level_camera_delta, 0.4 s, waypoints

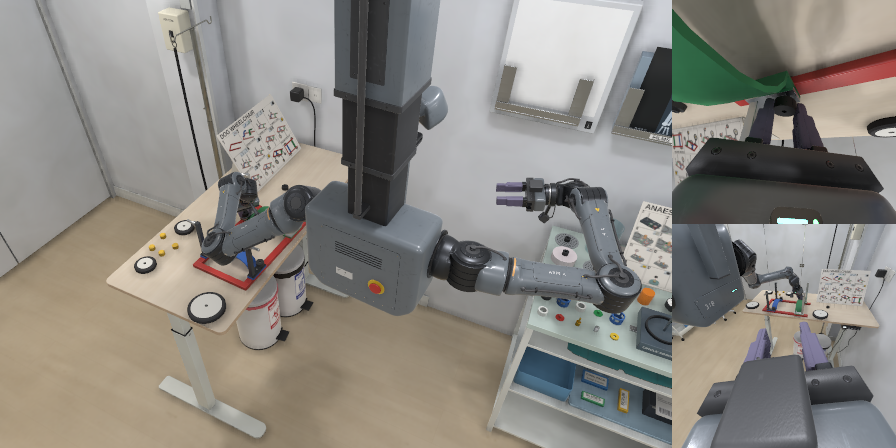R 491 923 1190, -97 15 22, 19 -17 97, 44. L -380 1293 1558, -23 87 45, -89 0 -46, 29. Base. Camera 2228, 0 66 75, 100 1 0

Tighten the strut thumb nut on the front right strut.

R500500500500500500500 L499500500500558500494 B500500500
